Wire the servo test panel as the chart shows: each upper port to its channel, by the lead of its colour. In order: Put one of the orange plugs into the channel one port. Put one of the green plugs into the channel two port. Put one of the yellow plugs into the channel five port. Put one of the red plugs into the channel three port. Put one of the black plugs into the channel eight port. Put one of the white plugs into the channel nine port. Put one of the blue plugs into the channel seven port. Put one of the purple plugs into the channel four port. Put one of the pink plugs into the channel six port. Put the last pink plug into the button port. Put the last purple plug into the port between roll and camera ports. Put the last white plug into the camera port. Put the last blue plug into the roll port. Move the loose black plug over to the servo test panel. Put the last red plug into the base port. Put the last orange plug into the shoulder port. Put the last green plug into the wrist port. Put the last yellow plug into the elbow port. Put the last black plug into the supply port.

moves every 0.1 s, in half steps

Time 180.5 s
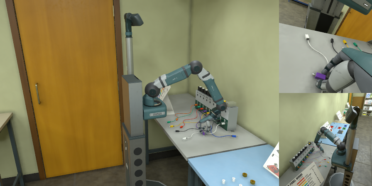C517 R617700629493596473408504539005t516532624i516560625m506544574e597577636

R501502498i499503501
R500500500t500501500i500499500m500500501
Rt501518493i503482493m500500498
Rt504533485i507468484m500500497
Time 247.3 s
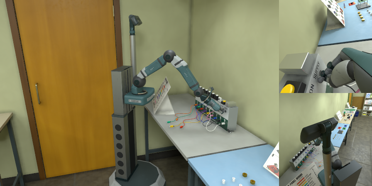C517 R658665649577556532516532407000t507551619i519535619m506545569e558562683

Ri502517507m500499499
Rt503495501i502513505m500498501
Rt503498500
Ri503512506
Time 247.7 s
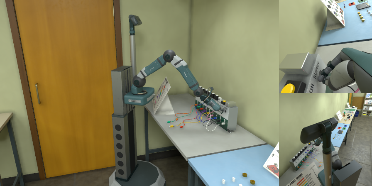C517 R657664649577556532516532407000t508545620i520538620m506544569e558562683

R497498494t502495502i503514507
R482492491500502500500t502485503i502524508m500500503
R465484484500506500500t501476503i500531506m500500505
R443474477500508500500t501477502i497525502m500500505
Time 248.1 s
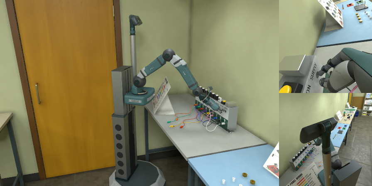C517 R654663648577555531514532406003t510534623i522559627m506543571e555560683

R435472477500508500500t502485500i497515499
R439474478500508500500t502494500i497506498
R452480482500506502500t502499500
R463484488500506502500t502500501i498500500
